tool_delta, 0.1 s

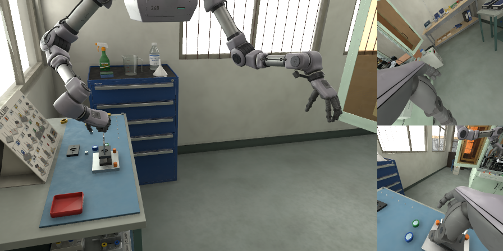R -366 541 1153, -15 86 48, 93 -5 38, 37, tips 15 11 124, 24 82 126, 5 44 74, -11 40 66, -27 37 60. L 540 434 1115, 0 100 0, -49 0 87, 96, tips 15 12 123, 26 -105 124, 5 -106 125, -16 -106 122, -40 -102 103. Base. Camera 703, 1 41 91, 100 -3 0

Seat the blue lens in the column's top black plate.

R515495516503487487501t500500500i500500500m500500500r500500500l500501500 L500500500500500500500 B500500500
